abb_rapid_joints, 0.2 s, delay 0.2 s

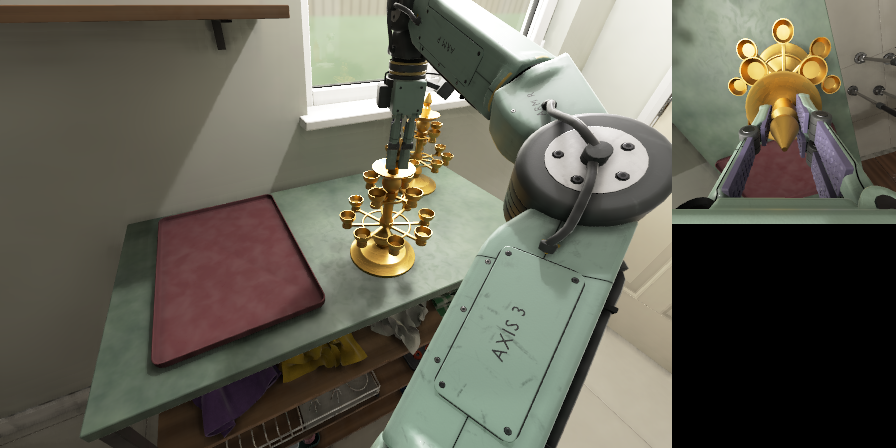R joints 50 123 -86 63 -62 108 108, 777 -128 275, 0 -1 -100, -100 -1 0, 26. Torso joints 618. Base. Camera 242 -1 520, 79 -1 -62, -1 -100 0
MoveAbsJ [49.5,123.2,-86.0,62.5,-61.6,107.8,108.1], vmax, fine, tool0;
g_MoveTo 25.9;
Set_torso [618.0];
Set_base [0.0,0.0,0.0];

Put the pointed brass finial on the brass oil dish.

MoveAbsJ [49.3,123.9,-87.6,62.2,-60.3,107.3,157.7], vmax, fine, tool0;
g_MoveTo 17.0;
Set_base [0.0,0.1,0.0];
